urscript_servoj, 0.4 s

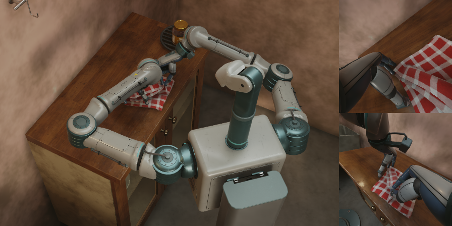R joints 79 21 109 76 -49 -83 15, 526 92 974, -39 17 -90, 39 92 0, 0, tips 16 42 122, 17 55 121, 7 33 70, -8 29 64, -17 31 56. L joints 98 57 82 116 -70 -124 159, 509 226 930, -5 -11 -99, -51 -85 12, 82, tips 13 13 121, 21 -95 121, 4 -73 123, -14 -117 114, -31 -108 95. Torso joints 775. Camera -656 421 2358, 59 -18 -79, -27 -96 1
servoj([1.3734, 0.3679, 1.8954, 1.3275, -0.8533, -1.4440, 0.2541]) # right
rq_move(255) # right
set_thumb([0.016, 0.042, 0.122]) # right
set_index([0.017, 0.055, 0.121]) # right
set_middle([0.007, 0.033, 0.070]) # right
set_ring([-0.008, 0.029, 0.064]) # right
set_little([-0.017, 0.031, 0.056]) # right
servoj([1.7038, 1.0031, 1.4386, 2.0202, -1.2300, -2.1716, 2.7755]) # left
rq_move(31) # left
set_thumb([0.013, 0.013, 0.121]) # left
set_index([0.021, -0.095, 0.121]) # left
set_middle([0.004, -0.073, 0.123]) # left
set_ring([-0.014, -0.117, 0.114]) # left
set_little([-0.031, -0.108, 0.095]) # left
set_torso([0.775])

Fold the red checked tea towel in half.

set_thumb([0.018, 0.060, 0.114]) # right
set_index([0.020, 0.037, 0.114]) # right
set_little([-0.017, 0.031, 0.057]) # right
servoj([1.6860, 0.9922, 1.4251, 2.0059, -1.2522, -2.1482, 2.7643]) # left
rq_move(30) # left
set_index([0.021, -0.095, 0.122]) # left
set_little([-0.031, -0.107, 0.094]) # left
